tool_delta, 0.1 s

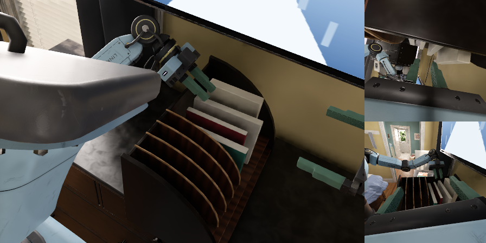R 271 407 376, -79 12 60, 56 -27 78, 110. L 104 531 628, 76 52 -39, 47 -1 88, 28. Camera 1812, 6 71 70, 100 -8 0

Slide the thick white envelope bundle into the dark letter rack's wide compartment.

R501500500 L493465476500499500539
